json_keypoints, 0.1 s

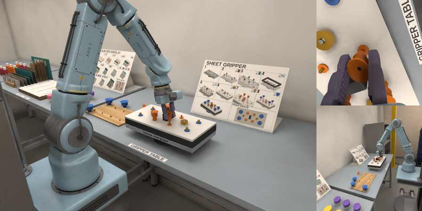R 420 -95 987, -5 -24 -97, -97 25 -1, 24. Base. Camera -243 -644 1370, 69 62 -37, 66 -75 -4
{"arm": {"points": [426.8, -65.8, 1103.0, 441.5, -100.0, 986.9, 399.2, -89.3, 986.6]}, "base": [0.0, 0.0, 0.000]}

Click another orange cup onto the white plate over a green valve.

{"arm": {"points": [437.3, -68.6, 1102.8, 442.2, -100.3, 985.5, 404.0, -90.6, 988.0]}}
